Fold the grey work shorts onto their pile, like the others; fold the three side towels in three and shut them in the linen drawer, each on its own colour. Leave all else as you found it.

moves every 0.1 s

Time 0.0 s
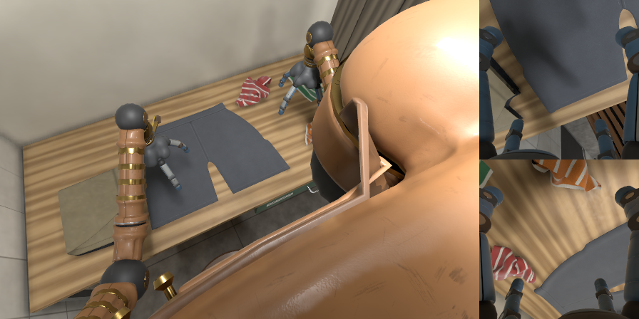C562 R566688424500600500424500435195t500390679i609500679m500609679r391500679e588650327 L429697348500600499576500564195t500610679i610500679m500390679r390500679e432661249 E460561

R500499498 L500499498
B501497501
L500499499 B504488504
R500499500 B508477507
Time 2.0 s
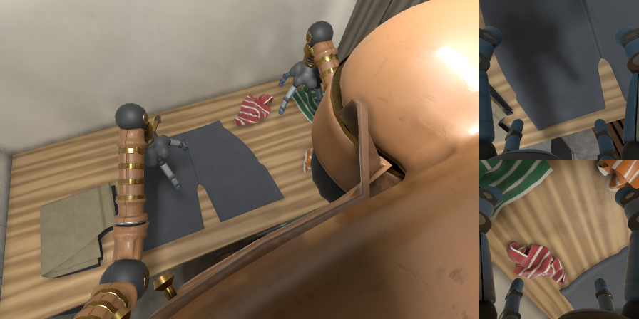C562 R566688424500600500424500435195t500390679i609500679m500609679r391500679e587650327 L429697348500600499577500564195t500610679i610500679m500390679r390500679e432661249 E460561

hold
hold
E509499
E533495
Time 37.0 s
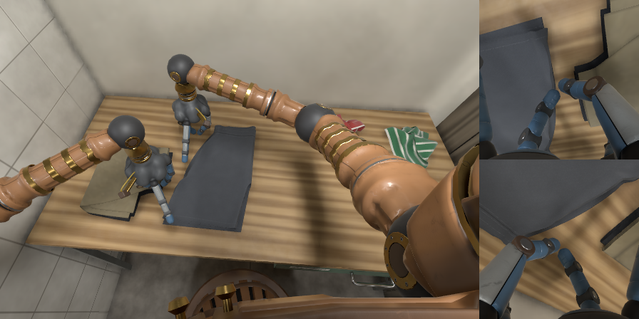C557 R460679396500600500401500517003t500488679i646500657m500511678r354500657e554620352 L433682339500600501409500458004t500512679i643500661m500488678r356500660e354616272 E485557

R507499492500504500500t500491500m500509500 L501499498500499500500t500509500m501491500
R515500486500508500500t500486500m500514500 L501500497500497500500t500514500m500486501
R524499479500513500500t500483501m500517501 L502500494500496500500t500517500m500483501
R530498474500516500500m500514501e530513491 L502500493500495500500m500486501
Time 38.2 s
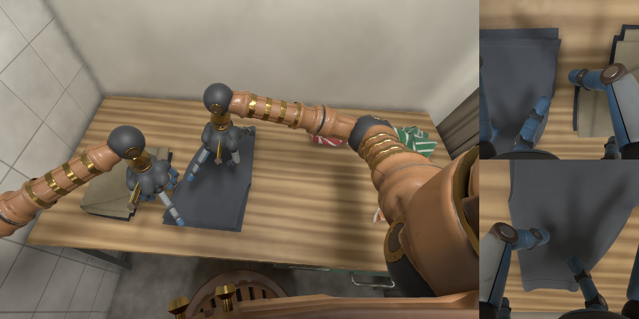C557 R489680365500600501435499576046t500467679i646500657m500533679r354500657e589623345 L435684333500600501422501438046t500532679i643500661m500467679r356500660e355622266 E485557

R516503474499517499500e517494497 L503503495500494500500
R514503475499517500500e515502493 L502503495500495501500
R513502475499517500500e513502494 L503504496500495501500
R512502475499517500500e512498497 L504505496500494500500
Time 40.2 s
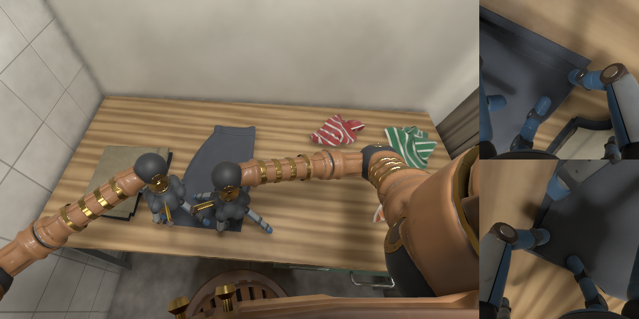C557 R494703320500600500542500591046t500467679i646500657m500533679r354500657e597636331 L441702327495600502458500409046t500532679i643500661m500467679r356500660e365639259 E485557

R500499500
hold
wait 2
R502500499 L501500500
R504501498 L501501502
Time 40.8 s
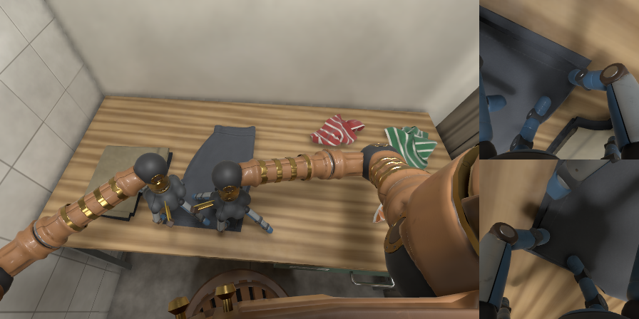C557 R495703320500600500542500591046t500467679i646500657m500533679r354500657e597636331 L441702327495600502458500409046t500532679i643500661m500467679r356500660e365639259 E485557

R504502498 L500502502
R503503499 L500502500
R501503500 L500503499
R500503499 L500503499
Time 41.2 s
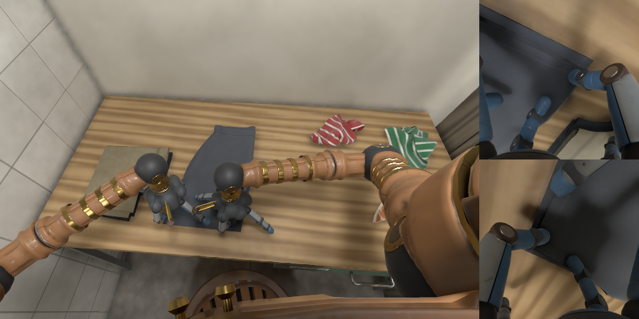C557 R496704320500600500542500591045t500467679i646500657m500532679r354500657e599636331 L441704327495600502458500409046t500532679i643500661m500467679r356500660e365639259 E485557

R500503499 L500502499
R501503499 L500502499
L501503499
L501503500
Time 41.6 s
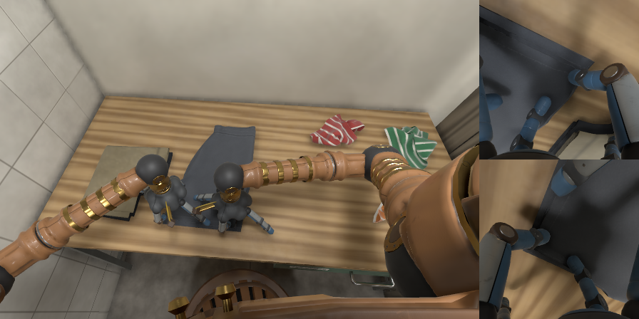C557 R496705320500600500542500591045t500468678i646500657m500532679r354500657e599636331 L441705328495600502458500409045t500532679i643500661m500468679r356500660e365639259 E485557

R500503500 L500503500r498500498
hold
Rm501501501 L500502499r497500498
Rt500499501 Lr497500497
R501502499 Lt500501501r497500497
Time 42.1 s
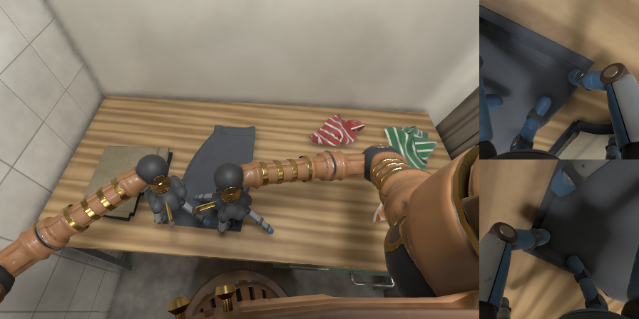C557 R495705320500600499542500591045t500467678i646500657m500532678r354500657e598636331 L441705328495600502458500409045t500532678i643500661m500468679r355500658e365639259 E485557

Lr499500499
Lm500499501
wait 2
Rt500505500m500496500 Lt500495500i503500497m500505500
hold
Rt500505500m500495500 Lt500495500m500505500
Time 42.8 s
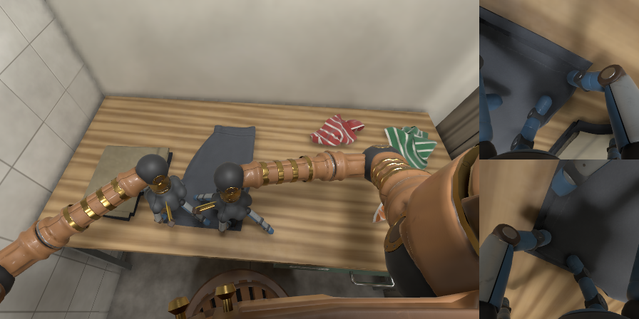C557 R496705320500600499542500591040t500471679i646500657m500531679r354500657e599636331 L441705328495600502458500409039t500529679i642500661m500470679r354500657e365639259 E485557

Rt500505500m500495500 Lt500495500m500505500
Rt500505500m500495500 Lt500495500m500505500
Rt500505500m500495500 Lt500495500m500505500
Rt500505500m500495500 Lt500495500m500505500
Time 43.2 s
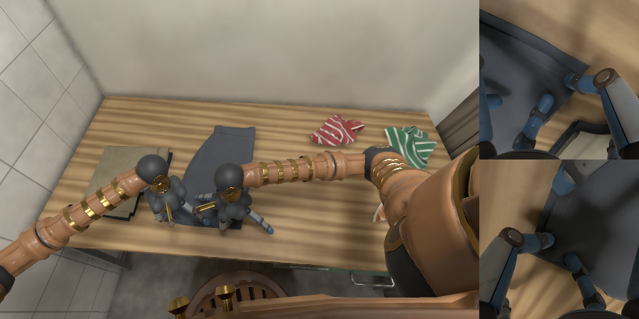C557 R496705320500600500542500591030t500476679i646500657m500527679r354500657e599636331 L441705328495600502458500409029t500523679i642500661m500475679r354500657e365639259 E485557

Rt500505500m500499500 Lt500495500m500505500
Rt500505500 Lt500495500m500506500
Rt500505500m500501500 Lt500495500m500503500
Rt500505500 Lt500495500m500500499
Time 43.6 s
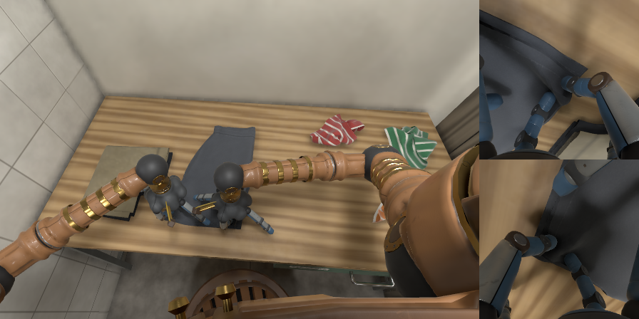C557 R495705320500600500542500591024t500482679i646500657m500526679r354500657e599636331 L441705328495600503458500409019t500517679i642500661m500479680r354500657e365639259 E485557

Rt500505500 Lt500495500
Rt500505500 Lt500495500
Rt500501499m500499499 Lt500495500
Rt500504498i498500501m500493498r502500502 Lt500495500
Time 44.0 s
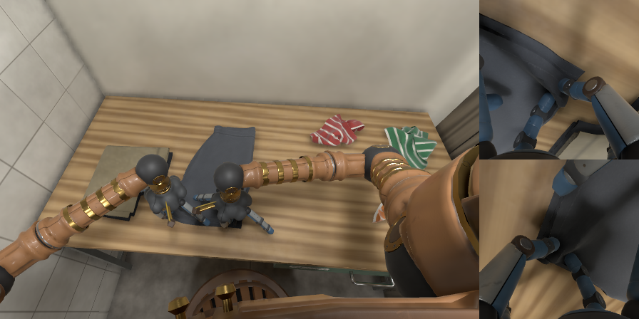C557 R495705320500600500542500591019t500487679i646500657m500526679r354500657e599636331 L441705328495600502458500409014t500511679i642500661m500477679r354500657e365639259 E485557

Rt500506496i494500505m500489495r505500505 L500503500t500499499m500502499
Rt500507496i491500508m500489495r508500506 Lt500496497i502500498m500508497r504500503
R501502500i492500506r508500506 Lt500494496i498500502m500512495r507500506
Ri494500505m499495498r508500506 L500502499i494500505r508500506
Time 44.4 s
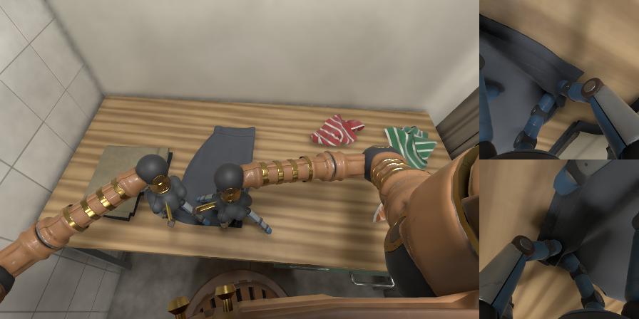C557 R496705320500600499542501591007t500491676i636500666m501518676r362500664e599636331 L441705328495600502458500409007t500507677i640500663m501480678r356500659e365639259 E485557

Rt500502499i495500504r508500505 Li493500505r508500506
Ri493500504r508500505 Li492500506r508500506
Ri496500503r508500505 Lr508500506
Ri499500500r508500505 Li494500504
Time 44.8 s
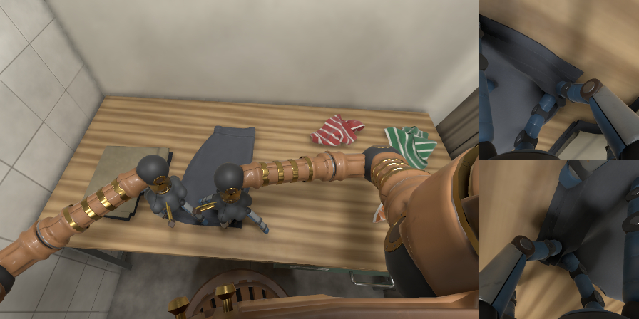C557 R496705320500600500542500591007t500491676i626500673m501518676r371500670e599636330 L441705328495600503458500409005t500506677i632500669m501481677r359500661e365639259 E485557

Rr508500505 Li497500502r508500506
Ri503500498r509500504
Rr508500504 Li498500501
hold
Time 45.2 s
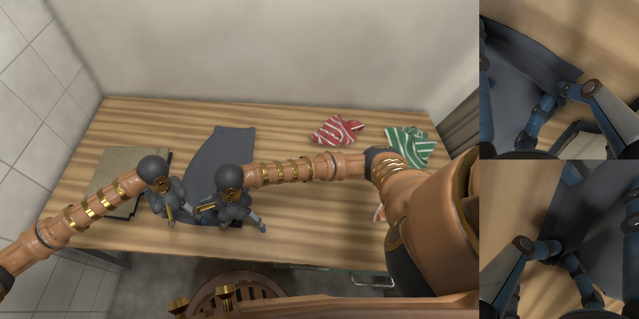C557 R496705320500600500542500591007t500491676i625500674m501518676r382500676e599636330 L441705328494600503458500409005t500506677i629500671m501481677r359500661e365639259 E485557

Rt500509495i506500496m499487493r498500499 Lt500490494i500500499m499517491
Rt500516489i506500496m499476485 Lt500483488i499500500m499527482
Rt500518487i504500497m499474482r498500499 Lt500481486i496500502m499530479
R500501499t500517488r502500501 Lt500481486i492500505
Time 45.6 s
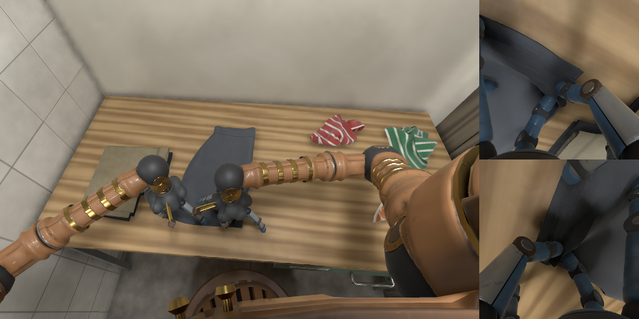C557 R496705320500600500542500591001t500494675i628500672m501515674r381500675e599636330 L441705328494600503458500409002t500505676i628500671m501483676r359500661e365639259 E485557

Ri501500499 Li492500505
Rr503500501
Rr502500501 Li495500502
Li496500502
Li495500502
Li494500503
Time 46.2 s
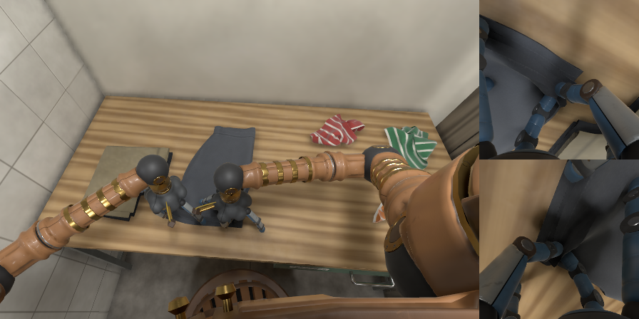C557 R495706320500600500542500591001t500494675i624500674m501515674r384500677e599636330 L441705328495600503458500409002t500505676i625500673m501483676r359500661e365639259 E485557

R501497500 L500499499
R501493501 L500494499i493500504
R501486502 L500488500i494500503r508500506
R501480503 L501483502r508500505
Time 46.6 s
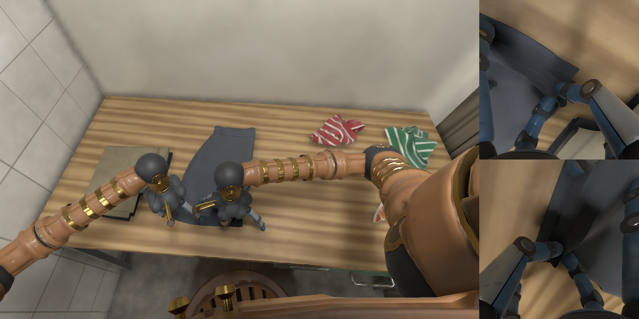C557 R496702320500600500542500591001t500494675i624500674m501515674r384500677e599636331 L441702328495600502458500409002t500505676i618500676m501483676r365500666e365639259 E485557

R501477506 L501480504r508500505
R501478508 L501479506i498500500r508500505e496489514
R502479510 L501480509r508500505e492480522
R502480513 L501482512r508500504e493480523
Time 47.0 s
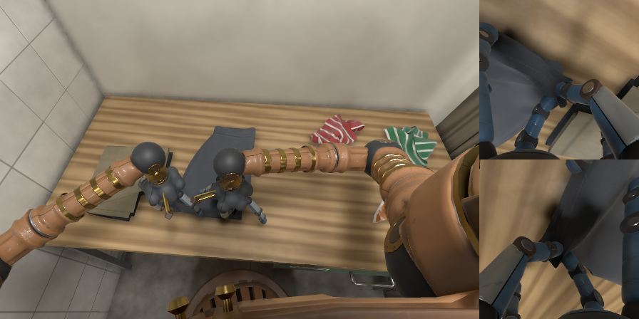C557 R496692324500600500542500591001t500494675i624500674m501515674r384500677e599633333 L441693331495600502458500409002t500505676i615500677m501483676r375500672e363634266 E485557

R502481515499500500500e503483513 L501483514r508500504e496481524
R502481516498500501500e505473519 L501483515498500501500r507500504e496475527
R502483518498500501500e505474517 L500484517e499476528
R502485520498500501500e505483510 L501486518498500501500e500478527
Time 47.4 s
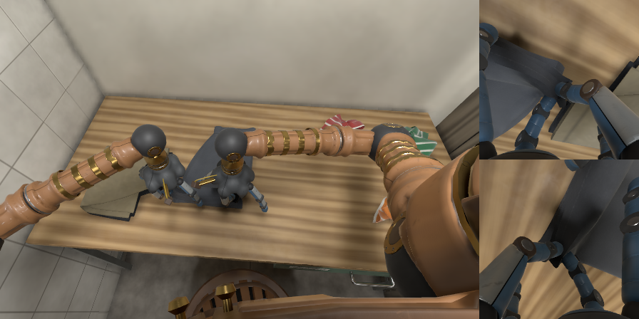C557 R497684332499600497542503591001t500494675i624500674m501515674r384500677e600624340 L442686338494600500458498409001t500504676i615500677m501484676r383500677e362624277 E485557

R502489517498500501500e504491505 L501489516498500501500e501479525
R501492512498501501500e503495502 L502493512e501481519
R501495507 L501496507499500500500e501488512
L500498502e500495505
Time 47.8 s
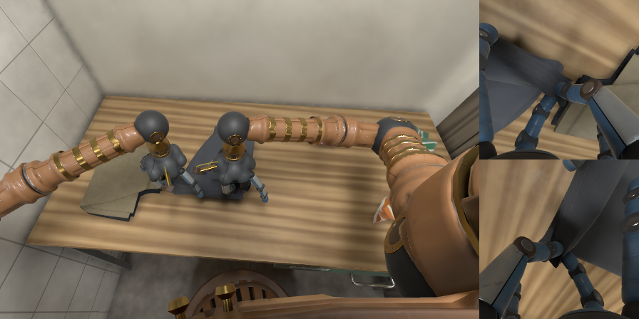C557 R497680337498600494543506590001t500494675i624500674m501515674r384500677e602621341 L442683343493600498458495410001t500504676i615500677m501484676r384500677e362616285 E485557

hold
hold
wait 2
R500500499
L500500499
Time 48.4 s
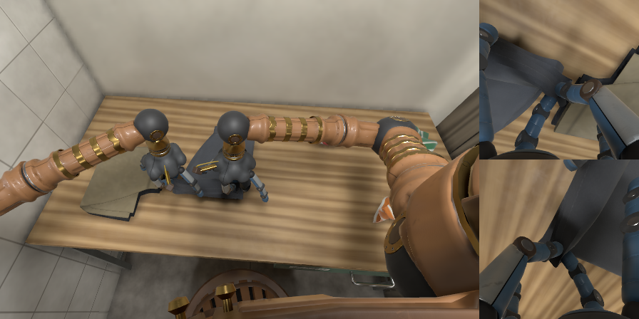C557 R497680338498600495543506590001t500494675i624500674m501515674r384500677e602621341 L442683344493600498458495410001t500504676i615500677m501484676r384500677e362616285 E485557

R500500499
hold
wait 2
R500498504499499501500 L501497504500500501500
R500496511498499501500 L502494509498500501500
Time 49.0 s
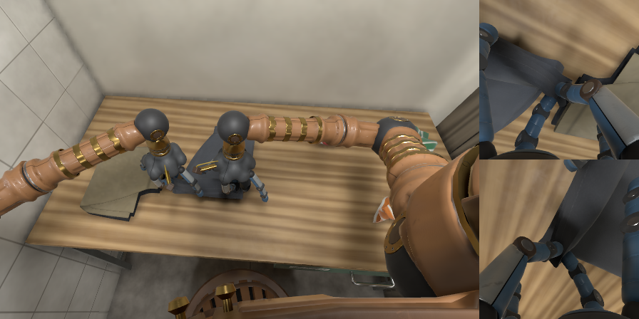C557 R497680339497600494542507591001t500494675i624500674m501515674r384500677e602621341 L442683345493600498458495410001t500504676i615500677m501484676r384500677e363615286 E485557

R503493518497500502500 L503493515496500502500
R505492523496500502500 L504493520496500502500
R506493525495500502500 L504493522496500503500e514480529
R506495524495500502500 L504494524496500503500e514471532
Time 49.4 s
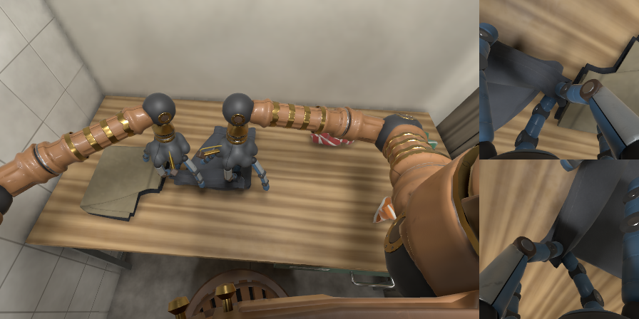C557 R499678348495599488541513590001t500494675i624500674m501515674r384500677e604618341 L444680353490599491458487410001t500505676i615500677m500484676r384500677e368610296 E485557

R505497524496500503500 L503497525496500502500e517478529
R504500525496500503500 L502499525496500502500e520488524
R503501526495500502500 L502500524495500502500e523493522
R502502526495500502500 L502501523495500503500e524494521
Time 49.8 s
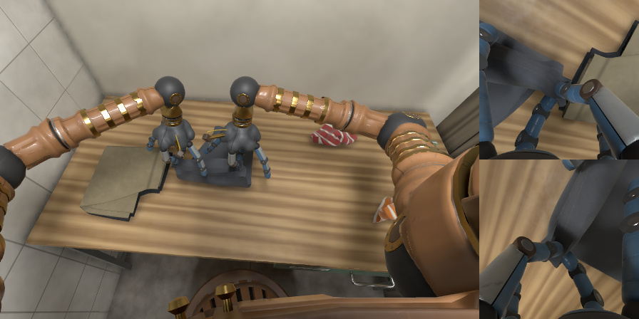C557 R500678359491598480540522589001t500494675i624500674m501514674r384500677e605617341 L445680364486598483459478412001t500505676i615500677m501484676r384500677e376603307 E485557

R501504526495500503500 L502503522496500503500e525495521
R501506525495500503500 L502504523496500503500e526495520
R503507524496500502500 L503506522496500502500e529496519
R504510524496500502500 L504508521496500502500e531497518
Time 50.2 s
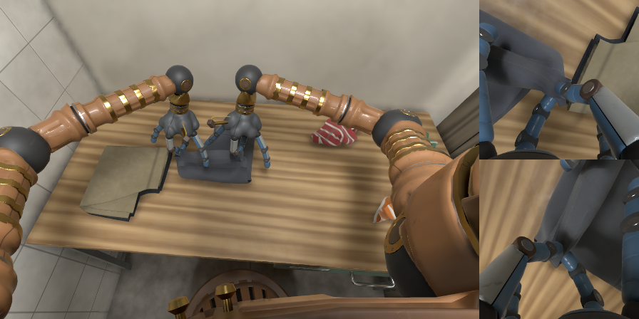C558 R501680371488595472539531587001t500494675i624500674m501514674r384500677e602617343 L446682374482595475460470414001t500505676i615500677m500484676r384500677e388601316 E485557

R503512524495501503500 L503510520496500503500
R503514523495501503500 L503513519496500503500
R503516521496500502500 L503515519496500503500
R503517519496500502500 L502517518496501503500
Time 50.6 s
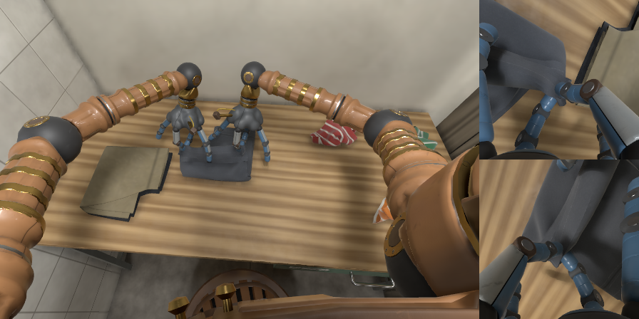C558 R502687381484592463538540583001t500494675i624500674m501514674r384500677e597618344 L447688383479592467462461416001t500505676i615500677m501484676r384500677e403601323 E485557

R503519517496500502500e485501506 L501519516496501502500
R502520514497500502500 L500519513497500502500
R500516510498500501500 L500516509498500502500
R499512505498501501500 L499512505499500502500
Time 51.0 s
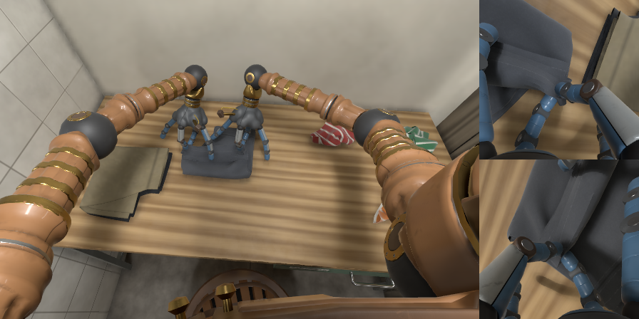C558 R503696388481588457537547581001t500494675i624500674m501514674r384500677e591619346 L448696390476589460463454420001t500505676i615500677m501484676r384500677e421603327 E485557

R499506502 L499506501
L499501498501501501500
hold
hold
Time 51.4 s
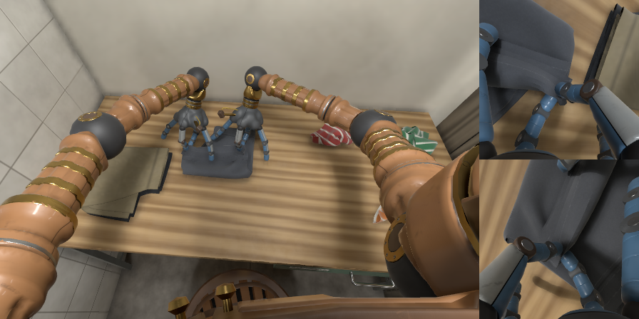C558 R503697389480588457537548580001t500494675i624500674m501514674r384500677e590620346 L448698390475588460463453420001t500505676i615500677m501484676r384500677e424603327 E485557

hold
hold
R499498499
L499498498
hold
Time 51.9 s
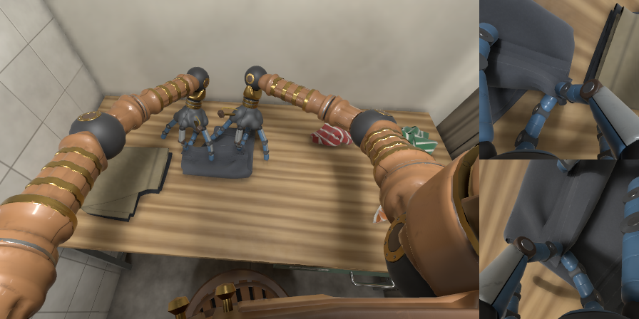C558 R503697389480588457537547580001t500494675i624500674m501514674r384500677e590620346 L447698390475588460463453420001t500505676i615500677m501484676r384500677e423603327 E485557

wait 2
R499499499t500513491i504500498m499480487r497500499 Lt500486489i503500499m499524484r497500498
Rt500495498i513500491m499497496r486500493 Lt500504497i513500494m499507494r486500492
Rt500476503i519500486m499516503r483500490 Lt500522502i522500488m499486502r483500491
Rt500471504i513500490m499524506r484500490 Lt500526503i521500487m500477504r478500486
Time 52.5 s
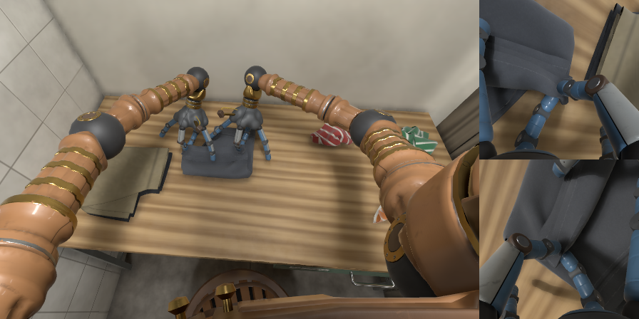C558 R503697389480588457537547580010t500486675i635500667m501516672r373500671e590620346 L447698390475588460463453420009t500513675i628500671m500484674r372500671e423603327 E485557

Rt500475504i508500493m499524507r484500489 Lt500528504i516500489m500475506r483500487
Rt500489501i506500495m499512503r487500491 Lt500515502i511500491m500487503r488500490
Rr491500493 Lt500506501
hold
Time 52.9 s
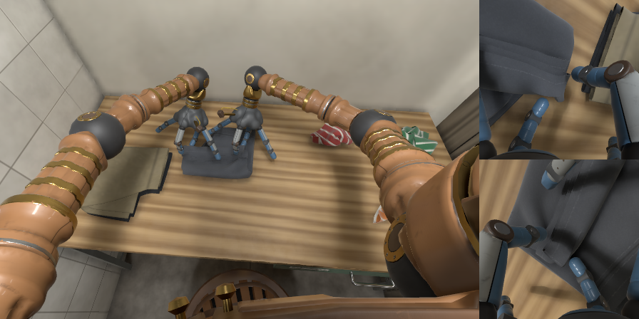C558 R503697389480588457537547580056t500462678i645500658m500538679r356500659e590620346 L447698390475588460463453420057t500539679i645500659m500462679r355500658e423603327 E485557

Lt500499500
hold
Lm500500499
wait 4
R502496504 L502495503
